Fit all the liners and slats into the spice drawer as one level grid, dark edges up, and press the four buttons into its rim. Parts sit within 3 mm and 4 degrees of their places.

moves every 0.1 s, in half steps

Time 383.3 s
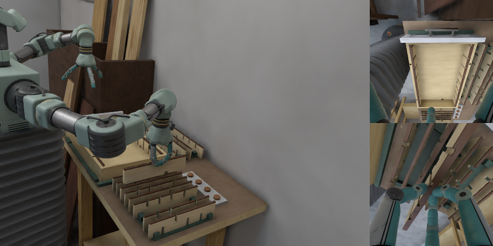C522 R489642509500600501557501418005t500484646i507506643m497506645e457592446 L387612638500600501544499590142t500609627i595445629m405445629e324574661

R446496574
R446494574e530492549
R448496572501500501500
R449494571
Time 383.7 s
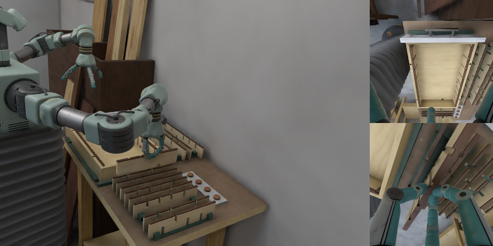C522 R481642522499600501557501418005t500484646i507506643m497506645e462591454 L387611638500600501544499590142t500609627i595445629m405445629e324574661

R449496568
R449496568
R449498565503500500500
R451500564
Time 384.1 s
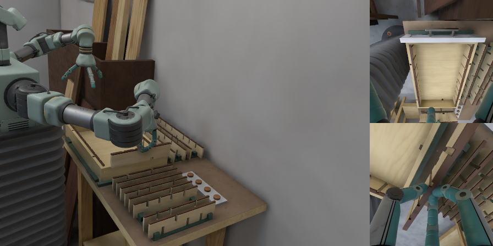C522 R473642534499600501557502418005t500484646i507506643m497506645e467592463 L387612638500600501544499590142t500609627i595445629m405445629e324574661

R455502557e521498558
R462502544
R472502531
R483502517
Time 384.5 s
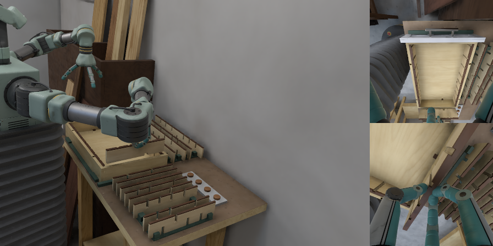C522 R466643542499600502557502418005t500484646i507506643m497506645e470591471 L387611638500600501544499590142t500609627i595445629m405445629e324573661

R490498507
R496496501
hold
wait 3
R496500499500502500500
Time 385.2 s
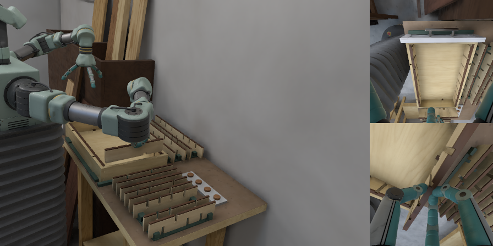C522 R466643543499600502557503418005t500484646i507506643m497506645e470592472 L387612638500600501544499590142t500609627i595445629m405445629e324574661

R496504499
R496508499500504500500
R497508500
R497508500500504500500
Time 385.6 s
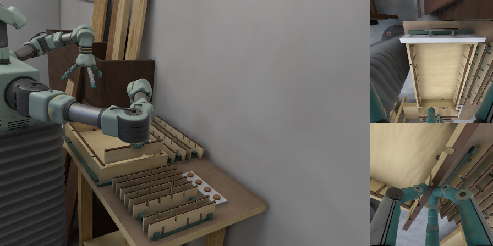C522 R465645543499600502556503417005t500484646i507506643m497506645e470592471 L387612638500600501544499590142t500609627i595445629m405445629e324574661

R496504501
R496502501
hold
hold
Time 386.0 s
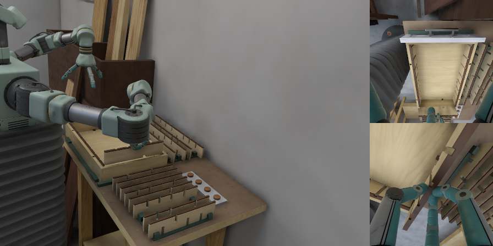C522 R465646543499600502555503416005t500484646i507506643m497506645e470593472 L387612638500600501544499590142t500609627i595445629m405445629e324574661

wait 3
R497496500501500499500
R497498500
hold
R497500500
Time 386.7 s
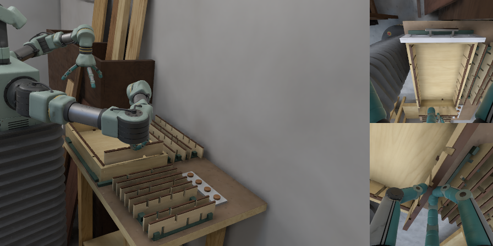C522 R465646543499600503555503416005t500484646i507506643m497506645e470593471 L387612638500600501544499590142t500609627i595445629m405445629e324574661

R497502500
R497502500
R497502500
R497500500
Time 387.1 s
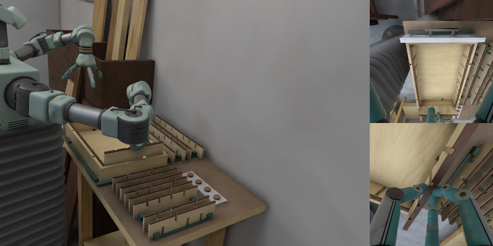C522 R465647543499600503555503416005t500484646i507506643m497506645e470593471 L387612638500600501544499590142t500609627i595445629m405445629e324574661

R497500500
R497500500
R497500500
hold
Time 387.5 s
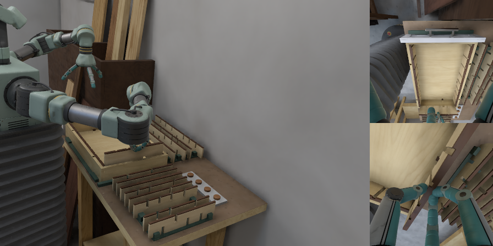C522 R465648543499600503555503416005t500484646i507506643m497506645e470594471 L387612638500600501544499590142t500609627i595445629m405445629e324574661

hold
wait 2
R497500500
R497502500501500501500
R497504500
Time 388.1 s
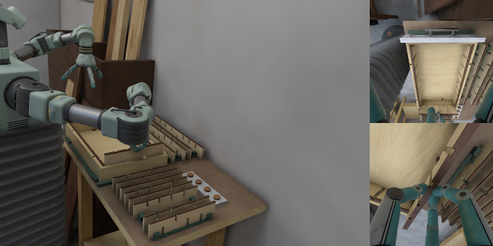C522 R465648543499600503555503416005t500484646i507506643m497506645e470594471 L387612638500600501544499590142t500609627i595445629m405445629e324574661

R494504500
R494506500
R494510500
R497512500
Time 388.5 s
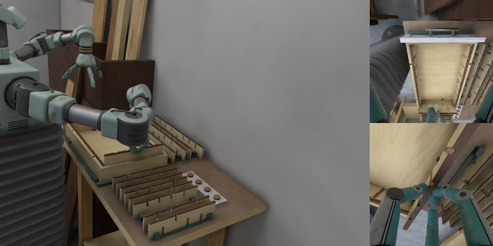C522 R465650543499600503555504416005t500484646i507506643m497506645e470595471 L387612638500600501544499590142t500609627i595445629m405445629e324574661

R499512499
R499512499
R497510500
R497510500
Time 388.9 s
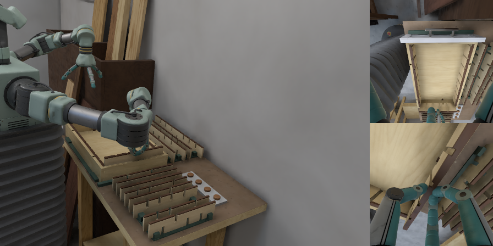C522 R465653543499600503555504416005t500484646i507506643m497506645e470596471 L387612638500600501544499590142t500609627i595445629m405445629e324574661

R497510500
R497512500
R499510501
R499510501
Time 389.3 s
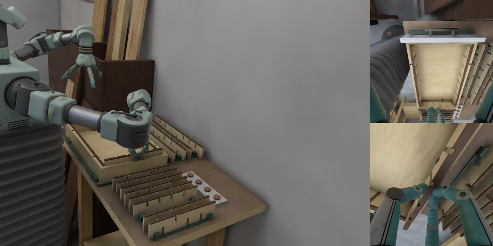C522 R466655543499600503555504416005t500484646i507506643m497506645e470597471 L387612638500600501544499590142t500609627i595445629m405445629e324574661

R497508500
R497506500
hold
R497500500
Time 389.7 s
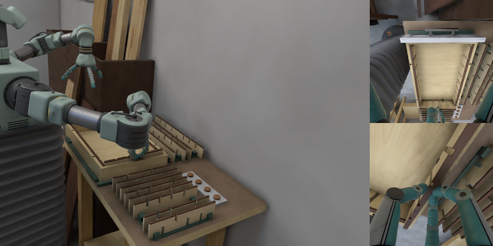C522 R465657543499600503555504416005t500484646i507506643m497506645e470597471 L387611638500600501544499590142t500609627i595445629m405445629e324574661

hold
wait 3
R497496500500500503500
hold
R497496500499500504500
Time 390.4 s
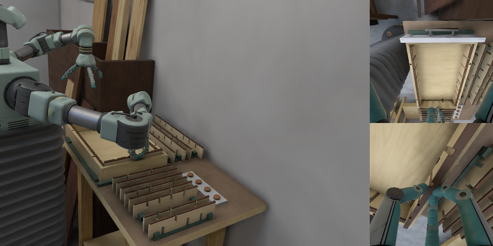C522 R465657543498600503555504416005t500484646i507506643m497506645e470597471 L387612638500600501544499590142t500609627i595445629m405445629e324574661

hold
hold
R497496500499500501500
hold
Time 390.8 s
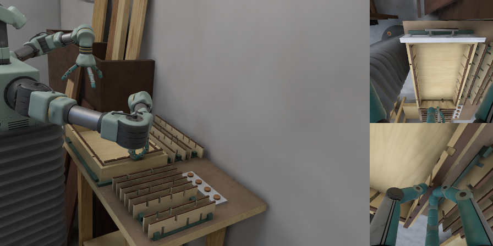C522 R465657543497600503555504416005t500484646i507506643m497506645e470597471 L387612638500600501544499590142t500609627i595445629m405445629e324574661

R496496501
hold
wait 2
R497498500t500513494i488492492m514490490
Rt500499500i499500500m501500500
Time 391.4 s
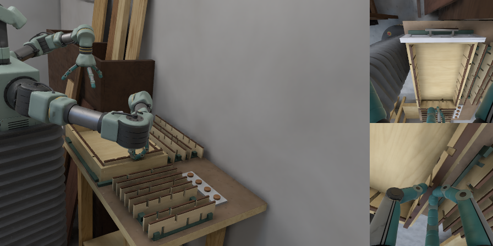C522 R465657543496600502555504416006t500484646i507506643m497506645e470597472 L387612638500600501544499590142t500609627i595445629m405445629e324574661

Rt500499500i501501500m499501500
Rt500498500i502501500m498501500
Rt500497499i503501499m497501499
Rt500496500i504501501m492503500
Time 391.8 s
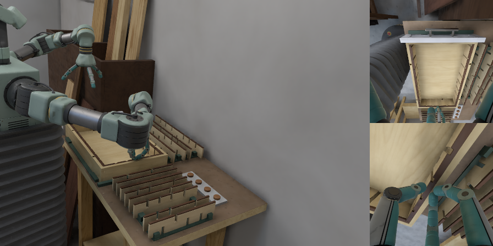C522 R465657543496600502555504416012t500480646i510508643m494508645e470598471 L387612638500600501544499590142t500609627i595445629m405445629e324574661

Rt500498500i506502502m490503501
Ri506502503m490502501
Ri505502502
hold
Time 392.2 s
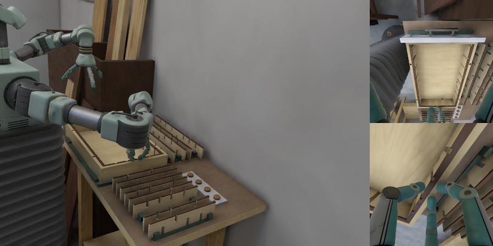C522 R465657543496600502555504416024t500479646i516510646m483510646e470598471 L387612638500600501544499590142t500609627i595445629m405445629e324574661

Ri502501501m498500501
Ri502500501
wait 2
R496486499499504499500e503506506 L494498500
R496476499499506496500 L492498500500498500500
R497468497497516494500 L486498500
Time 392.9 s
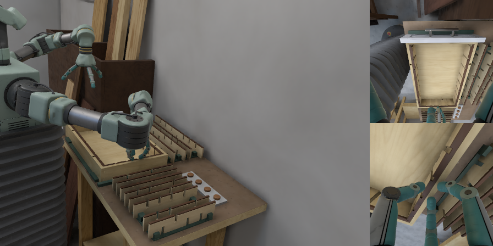C522 R465656543496600502554504416026t500479646i518510647m482510647e470598472 L387612638500600501544499590142t500609627i595445629m405445629e324574661

R500464494497524494500 L483496500500496500500
R501470490496534496500 L480496500500494500500
R506480486497540497500 L477498500500494500500
R507488484499544499500 L476498501500494500500
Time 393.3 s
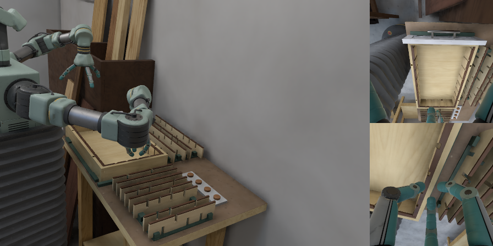C522 R466651542499600501541501409026t500479646i518510647m482510647e470596471 L385611638500600501541500591142t500609627i595445629m405445629e322574662

R511492483500546500500 L476498501500494500500
R510494484500546500500 L477498503500492500500
R510496484500546500500 L477498503500492500500
R507496484500546500500 L476496501500492500500
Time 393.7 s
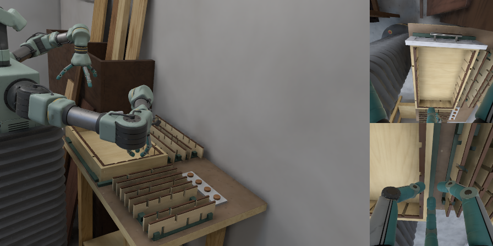C522 R468650540500600500515501401026t500479646i518510647m482510647e469597469 L381611638500600501538499593142t500609627i595445629m405445629e319575662

R507496484500546500500 L476496501500494500500
R508494483500546500500 L476496501500494500500
R510494484499546499500 L475498503500494500500
R511494483499546499500 L475500503500494500500
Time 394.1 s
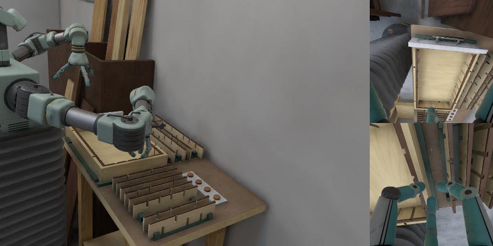C522 R470650537500600501488501401026t500479646i518510647m482510647e468597466 L378611639500600501534499594142t500609627i595445629m405445629e315575663

R510494484500546500500 L476500501500494500500
R510494484500546500500 L476500501500494500500
R508496483500546500500 L477500500500492500500
R508496483500546500500 L477500500
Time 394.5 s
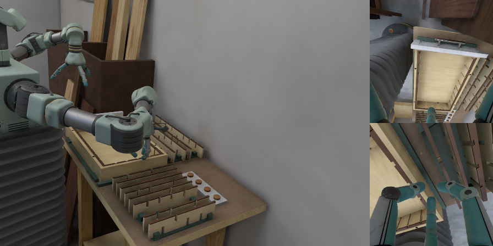C522 R472649534500600500459500409026t500479646i518510647m482510647e467597464 L374612639500600501530499595142t500609627i595445629m405445629e312576663

R510496482500546500500 L476498501500492500500
R510494482500546500500 L476498501499494499500
R510496482500546500500 L476498501499492499500
R508496483500546500500 L476498501500494500500
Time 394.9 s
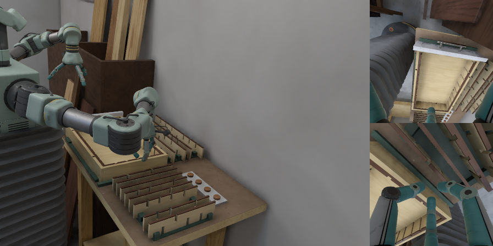C522 R474649531500600500436500424026t500479646i518510647m482510647e466597461 L370612640500600500526500597142t500609627i595445629m405445629e308577664

R510498484500546500500 L475498503500494500500
R510500484500546500500 L475498503500494500500
R508502483500544500500 L476498501500494500500
R508502483500544500500 L476498501500492500500
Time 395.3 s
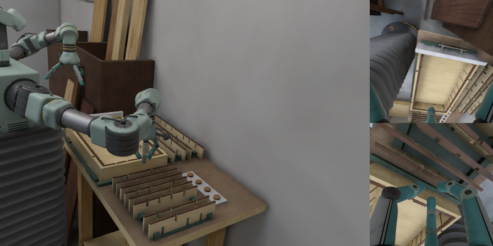C522 R476649528500600501419500441026t500479646i518510647m482510647e465597458 L367612640500600500523500597142t500609627i595445629m405445629e305577664

R507500484500546500500 L476498501
R508500483500546500500 L476496501500494500500
R508500483500546500500 L476496501500494500500
R508498483499546499500 L476496501500492500500
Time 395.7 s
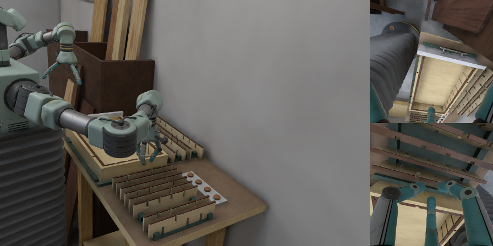C522 R478650526499600501406500465026t500479646i518510647m482510647e464597456 L363612641500600500519500598142t500609627i595445629m405445629e301577664

R508498483499546499500 L476496501500492500500
R508498483500546500500 L476498501500494500500
R510500484500546500500 L476498501500494500500
R510498484500546500500 L476498501500494500500
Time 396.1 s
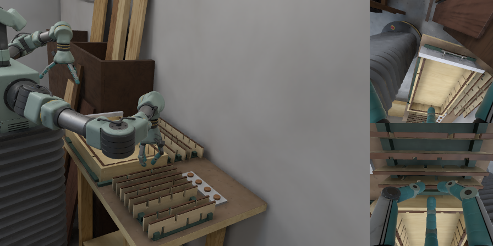C522 R480650522500600500400500494026t500479646i518510647m482510647e462597454 L359611641500600500515500599142t500609627i595445629m405445629e298578664

R508498486500546500500 L477498503500492500500
R508500483500546500500 L477498503
R508500483500546500500 L477498503500494500500
R510500482500546500500 L476498501500494500500
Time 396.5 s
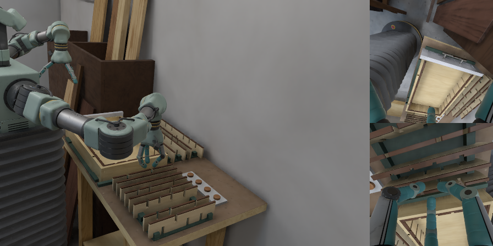C522 R482650520500600500402500522026t500479646i518510647m482510647e461597452 L356611642500600500511500599142t500609627i595445629m405445629e294578664

R510498482500546500500 L476498501500492500500
R508500480500546500500 L476498501500492500500
R508500480500546500500 L479500501500494500500
R508500483500546500500 L477500500500494500500
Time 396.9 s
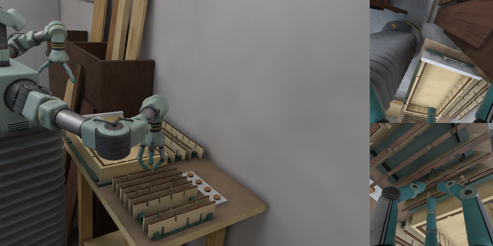C522 R484651517500600501412499547026t500479646i518510647m482510647e460596450 L352611642500600500506500600142t500609627i595445629m405445629e290579663

R508502483500546500500 L476502501500494500500
R507504484500544500500 L475502500500492500500
R508508486499544499500 L476500501
R504514490499542499500 L477498500500494500500
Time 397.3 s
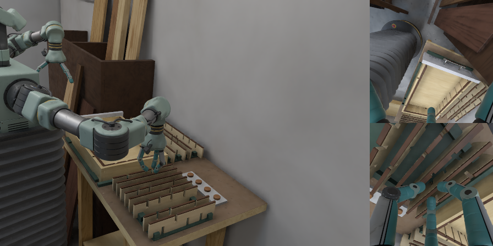C522 R485652514500600501427499569026t500479646i518510647m482510647e459596448 L349612642500600500502500600142t500609627i595445629m405445629e287579663

R501522493500538500500 L480496500500496500500
R499524496500530500500 L483496500500496500500
R500522497500522500500 L486496500500496500500
R499514499
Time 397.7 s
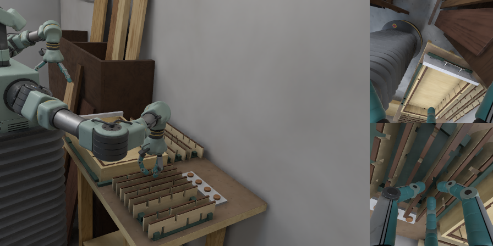C522 R486656513500600500442500582026t500479646i518510647m482510647e459597448 L346612643500600500500500600142t500609627i595445629m405445629e284580662

hold
hold
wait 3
L497498500
L496498501
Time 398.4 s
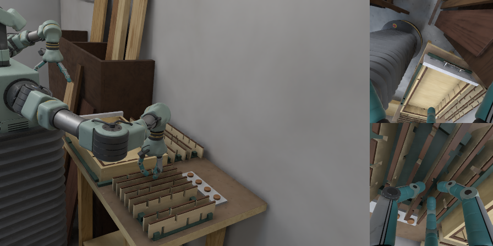C522 R486657513500600500444500583026t500479646i518510647m482510647e459597448 L346612643500600500499500600142t500609627i595445629m405445629e284579662

hold
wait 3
R499498499
R499500499
R501504499
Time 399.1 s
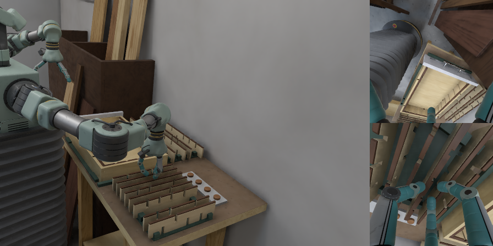C522 R486657513500600500444500583026t500479646i518510647m482510647e459597448 L345612643500600500499500600142t500609627i595445629m405445629e283579662

R501506499
R501510499
R499512499
R496512499
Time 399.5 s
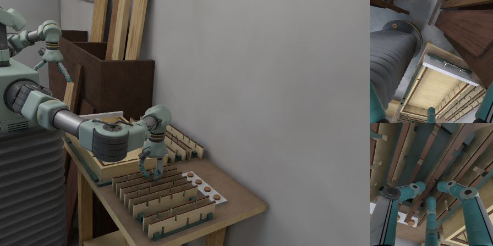C522 R487659513500600500444500583026t500479646i518510647m482510647e459597448 L345612643500600500499500600142t500609627i595445629m405445629e283579662

R496512499
R496510499
R499510499
R497506500
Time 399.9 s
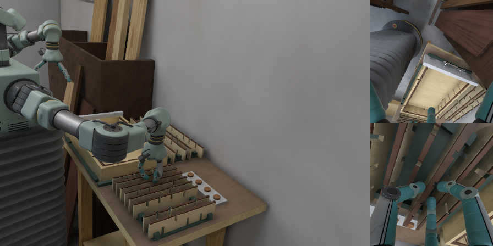C522 R486661513500600500444500583026t500479646i518510647m482510647e459598448 L345612643500600500499500600142t500609627i595445629m405445629e283579662

R499504501
hold
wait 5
R497498497
hold
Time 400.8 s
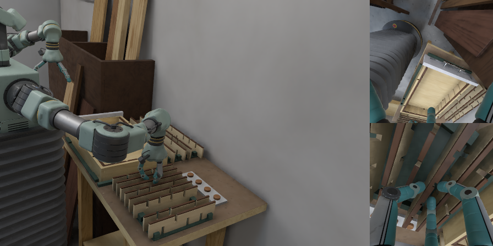C522 R487662513500600500444500583026t500479646i518510647m482510647e459598448 L345612643500600500499500600142t500609627i595445629m405445629e283579662

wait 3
R499498499
Rt500502500i497499500m503498500
Rt500505500i495497500m505497500
Rm505497500
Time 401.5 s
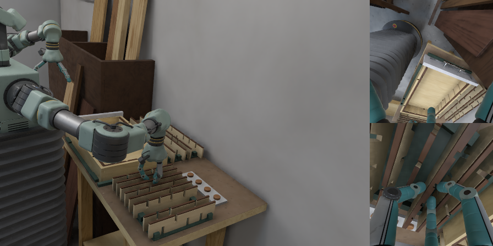C522 R487662513500600500444500583024t500480646i517510647m483510647e459598448 L345612643500600500499500600142t500609627i595445629m405445629e283579662

Rt500505500i495497500m505497500
Rt500499500i495497500m506497500
R497498500i499500499m506496499
Ri500500499m506496499
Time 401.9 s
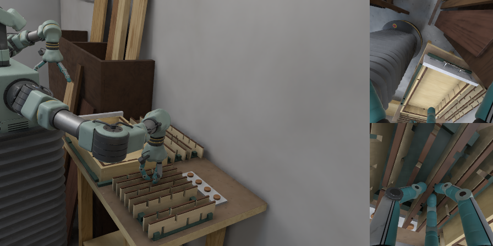C522 R487662513500600500444500583015t500482647i512508648m488508648e459598448 L345612643500600500499500600142t500609627i595445629m405445629e283579662

Rm506496499
Rm506496499
Rt500504498i496497498m505496497
Rt500515493i484490490m516489488
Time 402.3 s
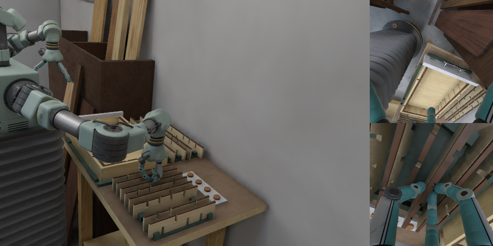C522 R487663513500600500444500583012t500480647i512507646m494505648e459598448 L345612643500600500499500600142t500609627i595445629m405445629e283579662

Rt500524487i474484480m525484477
Rt500527484i473484478m527482473
Rt500526485m526482475
Rm526482475
